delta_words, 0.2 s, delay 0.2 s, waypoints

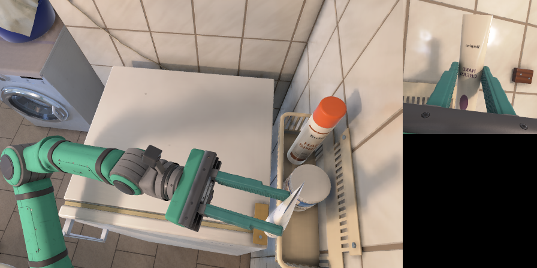R 93 411 66, 91 -26 -33, -34 0 -94, 41. Camera 2056, -5 90 44, 100 6 0

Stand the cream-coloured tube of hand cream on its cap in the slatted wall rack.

R right 70 down 20 near 10 tipaway 1 cw 3 tipleft 3 close 10
